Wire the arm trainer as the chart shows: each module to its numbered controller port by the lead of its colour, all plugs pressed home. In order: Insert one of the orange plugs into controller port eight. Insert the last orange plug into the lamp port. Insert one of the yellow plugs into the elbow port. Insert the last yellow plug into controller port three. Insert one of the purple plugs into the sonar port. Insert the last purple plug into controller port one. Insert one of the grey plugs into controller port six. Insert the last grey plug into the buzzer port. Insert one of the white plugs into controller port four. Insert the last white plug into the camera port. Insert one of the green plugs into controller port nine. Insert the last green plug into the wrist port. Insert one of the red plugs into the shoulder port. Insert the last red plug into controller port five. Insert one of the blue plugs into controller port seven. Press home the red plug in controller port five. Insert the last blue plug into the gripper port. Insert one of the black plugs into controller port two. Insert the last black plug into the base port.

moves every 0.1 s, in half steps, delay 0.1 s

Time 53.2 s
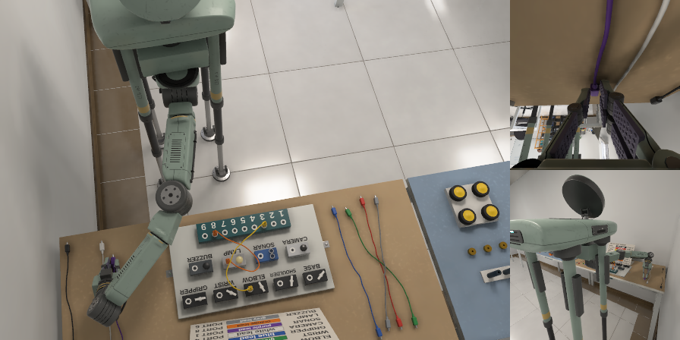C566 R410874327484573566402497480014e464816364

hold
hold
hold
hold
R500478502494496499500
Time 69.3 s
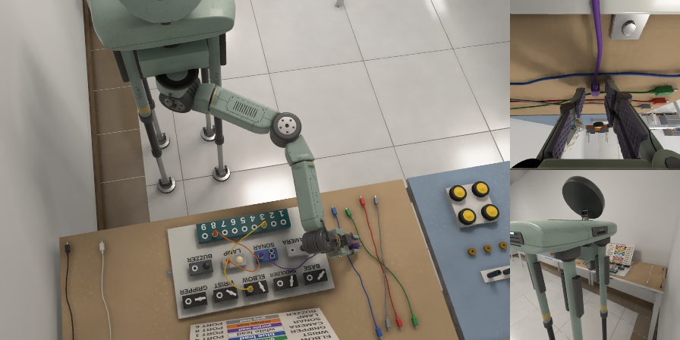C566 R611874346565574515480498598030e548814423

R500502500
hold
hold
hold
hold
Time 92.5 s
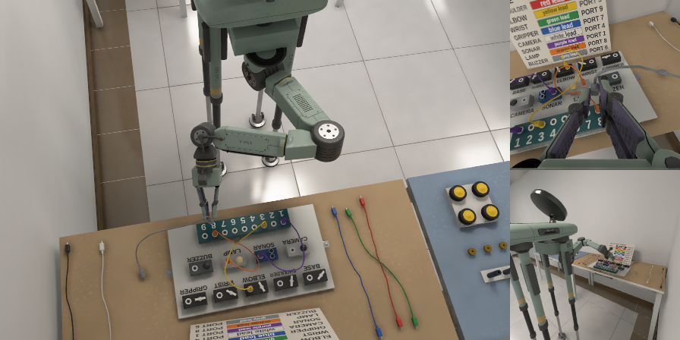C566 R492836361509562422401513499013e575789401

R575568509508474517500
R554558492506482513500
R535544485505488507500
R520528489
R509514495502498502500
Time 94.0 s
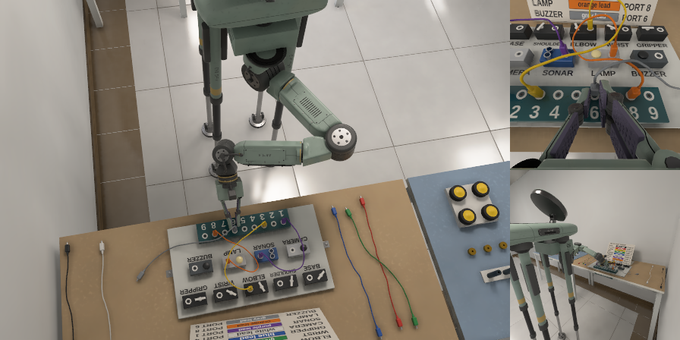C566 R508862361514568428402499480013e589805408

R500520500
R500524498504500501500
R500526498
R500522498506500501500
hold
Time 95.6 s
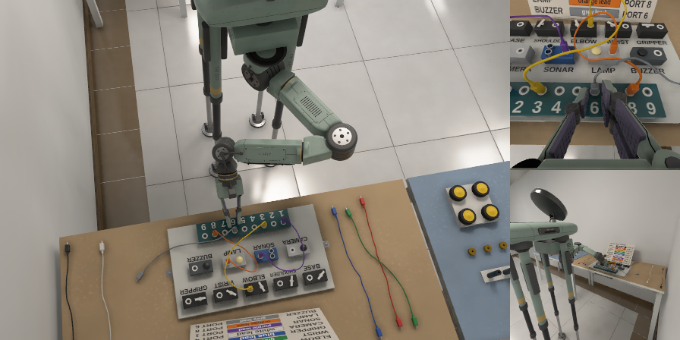C566 R508859364513571431402499480020e589803408

R495404518510500501500
R497404508506500501500e498436512
R500416502e497420520
R500430500e497438518
R500458500
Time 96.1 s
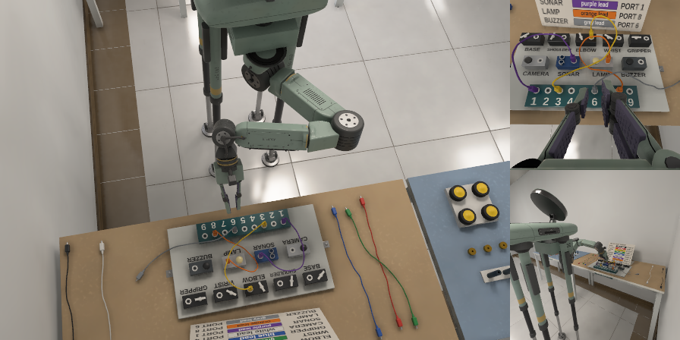C566 R507836368512577437402499480020e590789412

hold
R500500498
hold
hold
B500497500
B500492500
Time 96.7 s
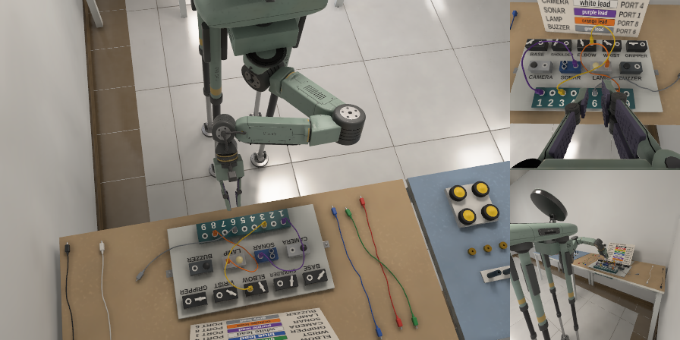C566 R507831368512577437402499480020e590785413

B499486500
B499481500
B499476500
B499471499
B498467499
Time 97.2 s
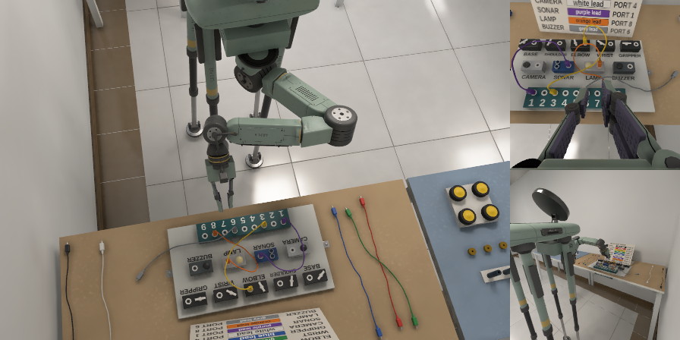C566 R500831367512577437402499480020e582786412

B498464500
B498461500
B498460500
B498458499
B498456499
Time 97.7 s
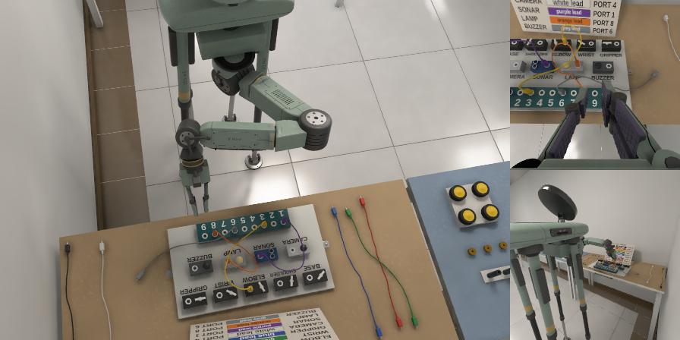C566 R480831363512577437402499480020e563785408

B498457500
B498458500
B498459500
B498462499
B498465499
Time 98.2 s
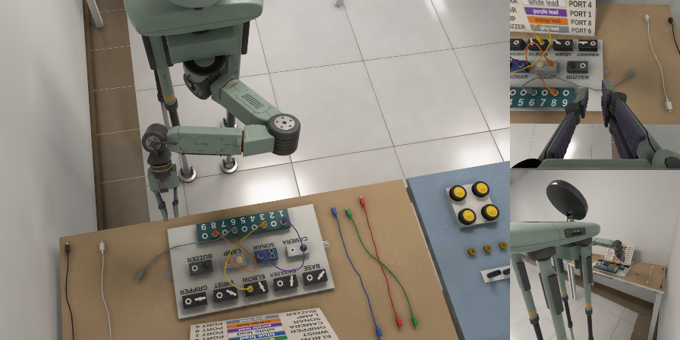C566 R457831359512577437402499480020e540785403

B499468500
B499472500
B499477500
B499483500
B499488500
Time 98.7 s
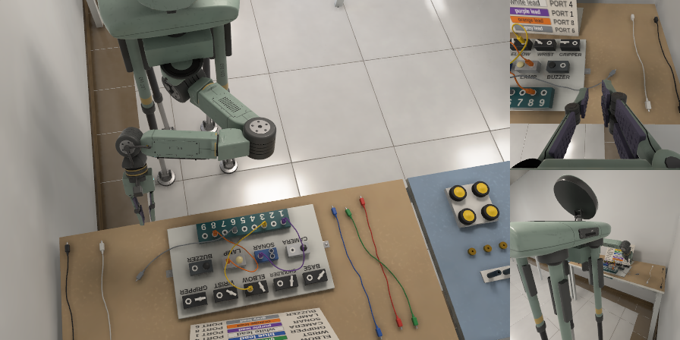C566 R441831355512577437402500481020e524785400

B500493500
hold
hold
hold
hold
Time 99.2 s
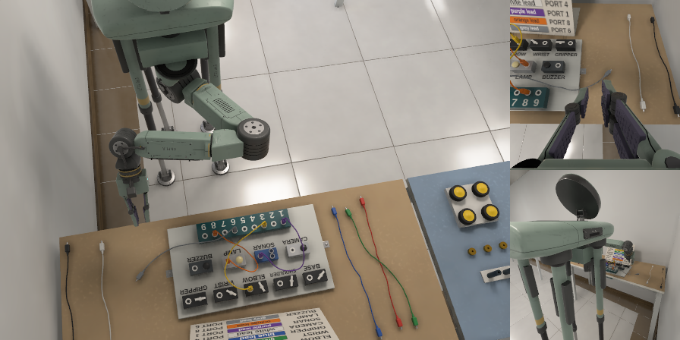C566 R438831355512577437402499481020e521785399

hold
R499506494503490510510
R498512486505478521500
R497516479508468527500
R498518475510462532500
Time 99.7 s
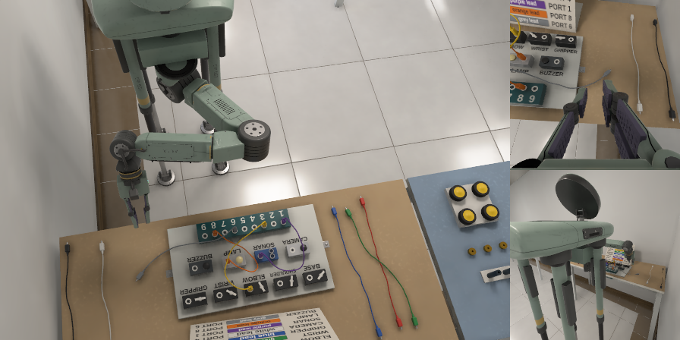C566 R438832353511579439404492473027e521788399

R498520473509458538500
R498522471508456540500
R496522471508456540500
R494522471510456540500
R496522473510456540500
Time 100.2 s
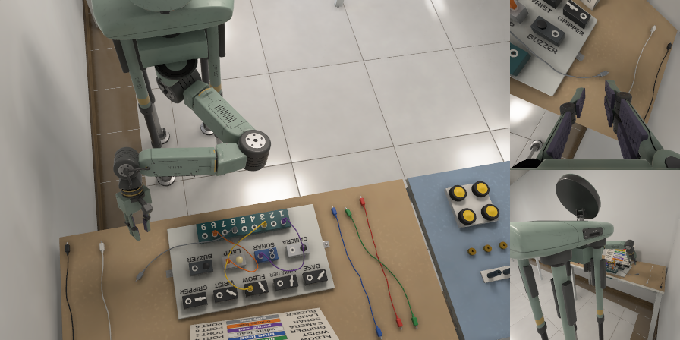C566 R437837346504586450428468438030e521799396

R496520473508456540500
R496520471508456540500
R496522471508456540500
R496522471508456540500
R496520469510456540500
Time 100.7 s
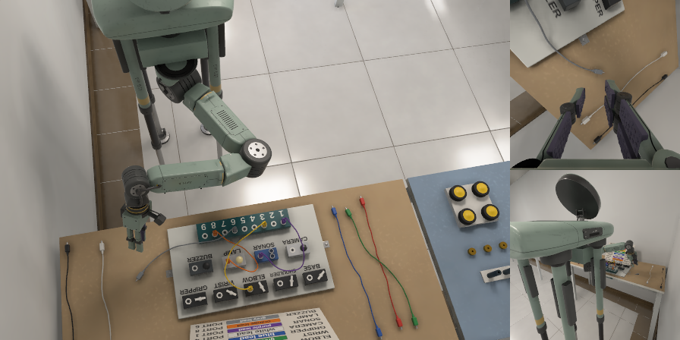C566 R436843339490590457475456414030e523813397

R496520469510456540500
R496522469508456540500
R494522471508454540500
R494520471508456540500e492566513
R494516475507462535500e470598510
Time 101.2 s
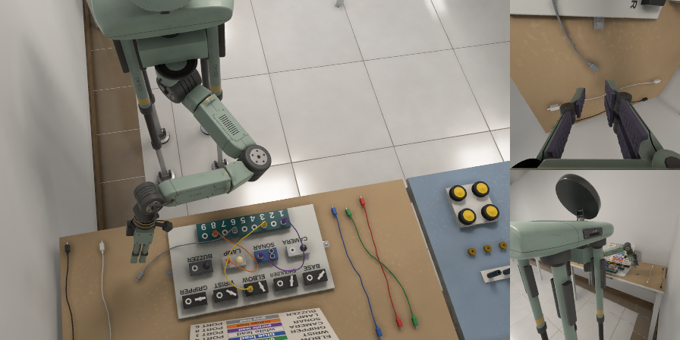C566 R435849331475587458527465410030e523828399

R497512477506470529500e434638509
R497512481506472525500e404648508
R495516477506466529500e377646514
R496518475508464531500e362630520
R497520477508466529500e370600521
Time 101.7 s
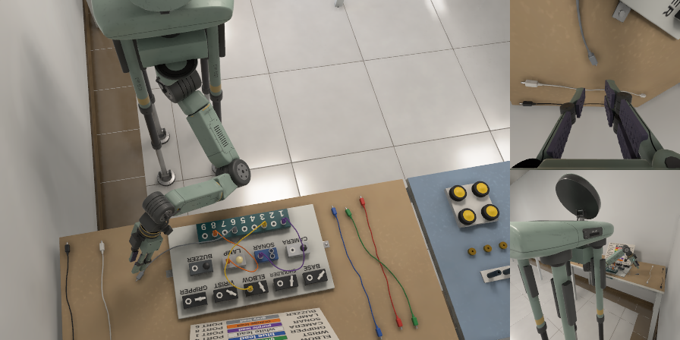C566 R433852324464581454561484423030e504861402

R498518484507472521500e396564519
R499510490503482510500e437534513
R501504496499492504500e469516508
hold
R500498500500500500500
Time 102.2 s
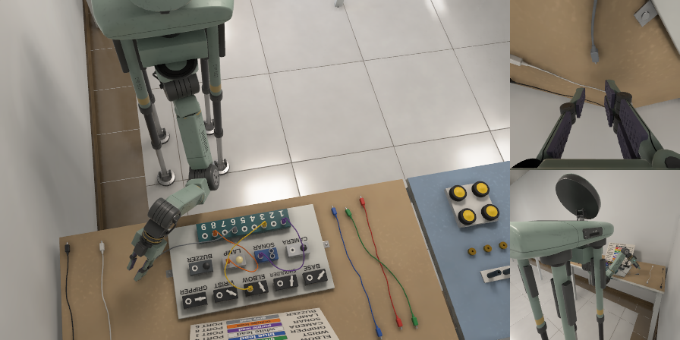C566 R433856320460577451577500437030e481876406

hold
hold
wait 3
R500498500
hold
hold
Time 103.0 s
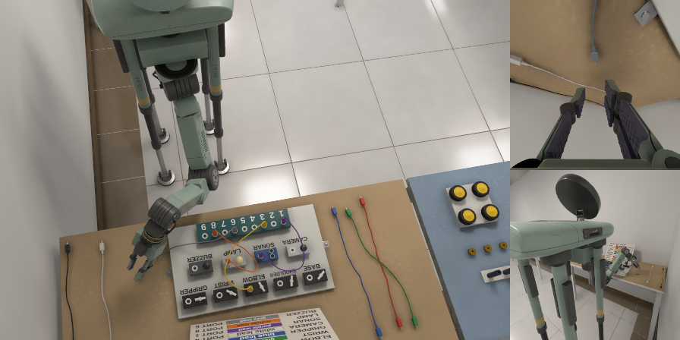C566 R433856320460577451577500437030e481876406

hold
R502518502498494500500
R505538507496490501500
R504552511494490501500
R504554511494488499500
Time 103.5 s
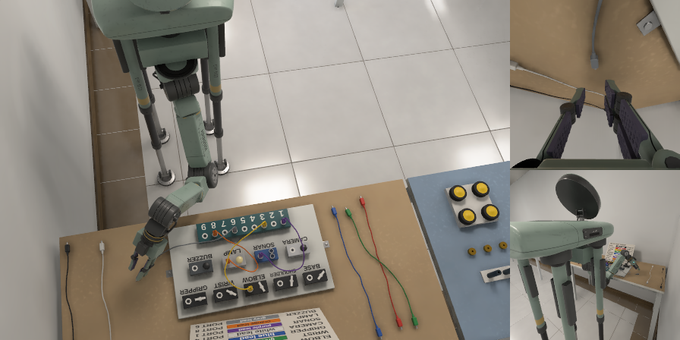C566 R434861321462576447580499440030e480880410

R503552507496490499500
R501548504498494500500
R502536502
R500524502
R500512500
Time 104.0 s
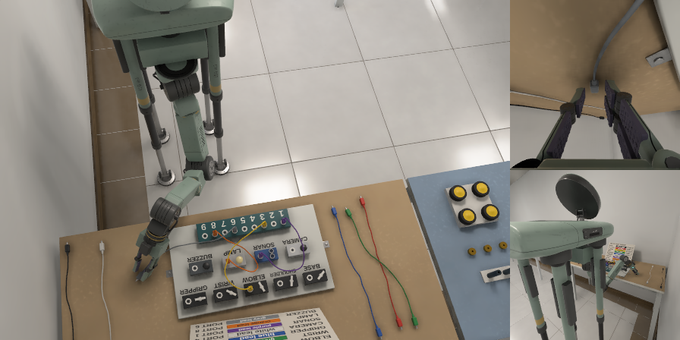C566 R435873323465574443584497445030e477888421

R500504500
hold
R500502500500500500470
hold
hold
hold
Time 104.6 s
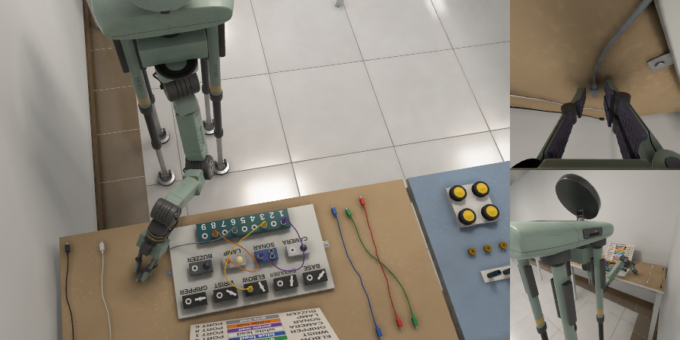C566 R435874323465574443584497445026e476888422

hold
hold
hold
hold
hold
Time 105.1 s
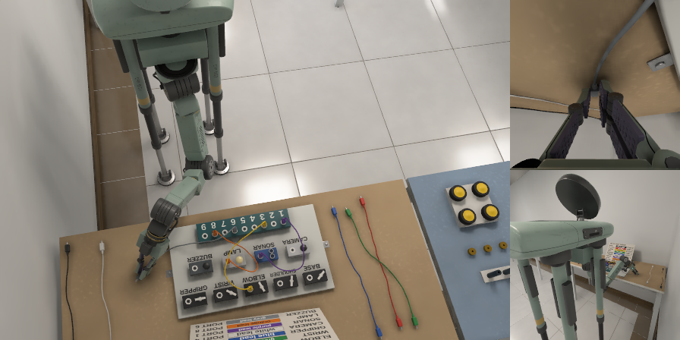C566 R435874323465574443584497445013e476888422

hold
R502480500499504496500
R506460501497510490500
R514446502497518481500
R518446503496526473500
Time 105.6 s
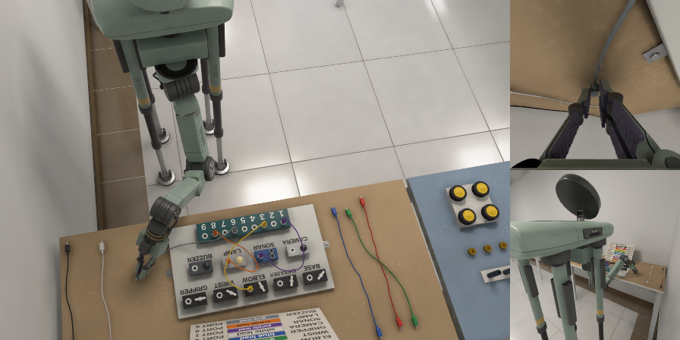C566 R435870323466575443582494442013e478886419

R524446503493534465500
R525450506494538461500
R527452506492538458500e551446455
R526452504492540458500e575430458
R528454504492540458500e592416463
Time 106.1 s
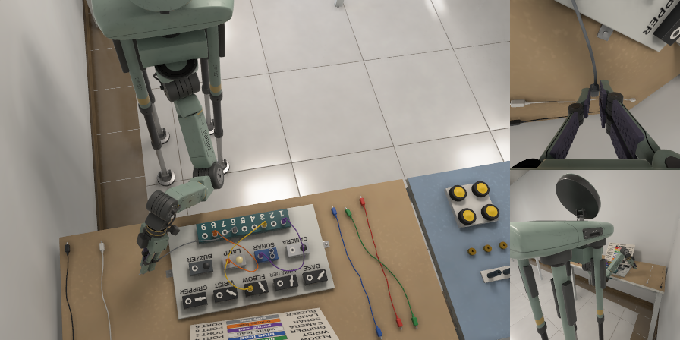C566 R441856324475581448554467423013e487875406

R529452506494540459500e600402468
R529454508494540459500e598392478
R531456511494540459500e596384490
R532462515492540458500e589380501
R533466521492542458500e585380514
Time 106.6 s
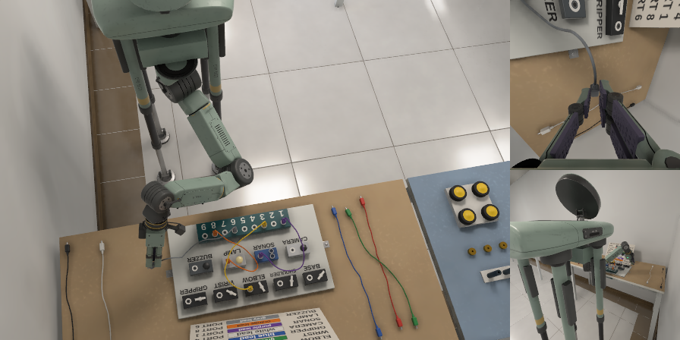C566 R449844326489585449507449414013e512849399

R534470529494542459500e583376528
R536476533494540459500e568388534
R535480535494540459500
R538482534492542458500
R536488528492540458500
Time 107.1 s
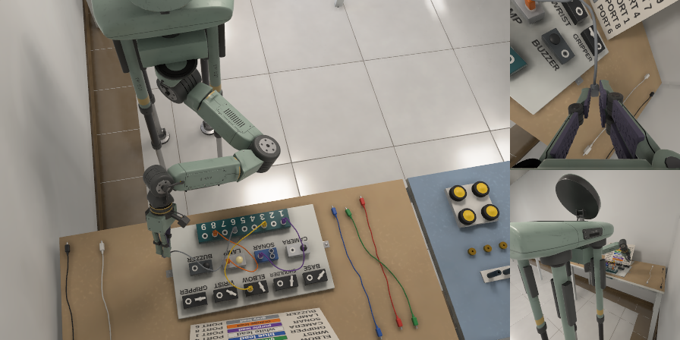C566 R458837334502583444456451425013e531820406

R536496519492540456500
R535510509494540457500
R536520499494540459500
R536528489494538461500
R535536483492538460500
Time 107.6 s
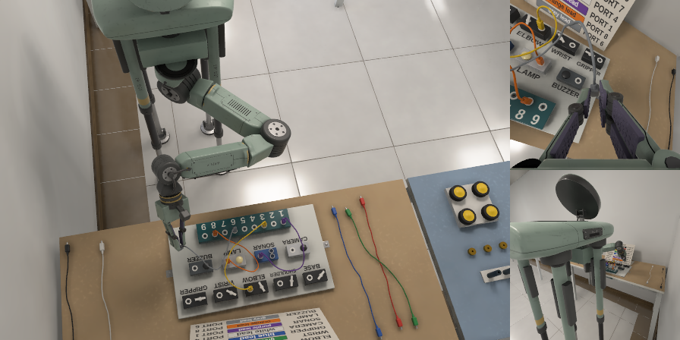C566 R468837338511576436417472452013e539813416

R532542476493534465500
R526544473494528471500
R520540473495518481500
R514536476497510490500
R508522485499506494500
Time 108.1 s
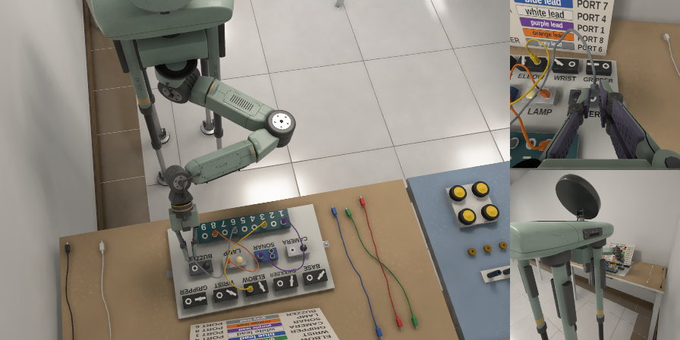C566 R475848331514568428402497478013e543814424

R503512492
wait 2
R500500500
hold
R500504500
R500526498498500502500
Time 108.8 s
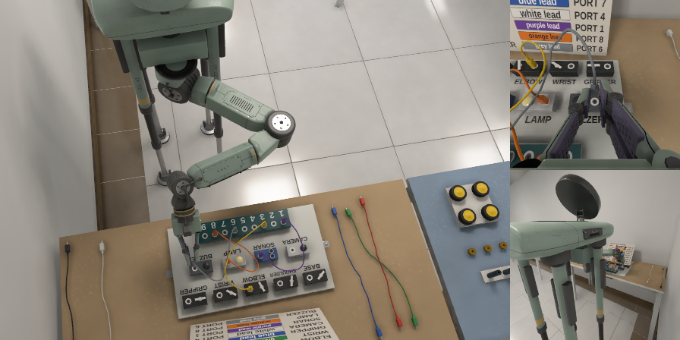C566 R476851329514568428402499481013e543815424

R500548498
R500546500
R500532500e501512504
R500522500
R502520500
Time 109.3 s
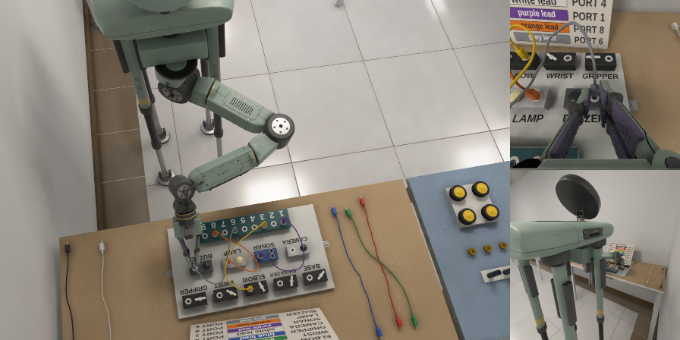C566 R476860329513567427402498481013e543820425

R500520500502500500500
R500520500
R500524498
R500526498506500503500
R500524498
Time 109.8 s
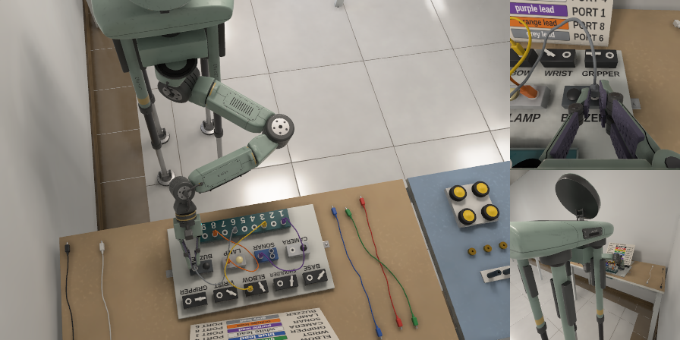C566 R476863329513566426402498481013e543822425

hold
hold
R502508498502500500500
R502500500500500500510
R502498500502500500507
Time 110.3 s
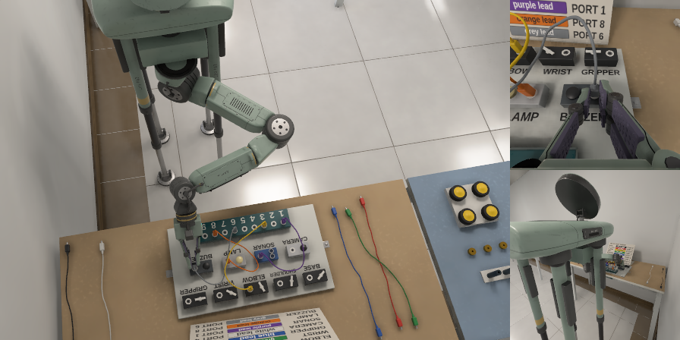C566 R476864329513567426402498481013e543823426

hold
R500498500500500500500
R500496502
R497478518502500500500
R493456535506500501500
